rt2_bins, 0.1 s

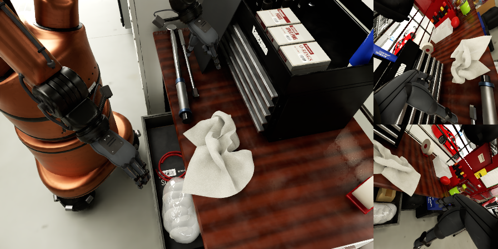R 589 -180 864, 0 0 -100, 100 0 0, 81, tips 13 -10 103, 18 89 104, 3 90 105, -11 90 102. L 565 185 899, 0 0 -100, -100 0 0, 61, tips 13 11 103, 13 -89 104, 5 -37 65, -8 -33 57. Camera 854 -364 1417, -32 51 -80, 84 54 1

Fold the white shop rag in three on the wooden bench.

0 128 128 128 128 128 128 0 128 128 128 128 128 128 128 125 128 128 127 128 128 128 128 128 128 128 63 128 128 128 128 128 128 128 128 128 128 128 128
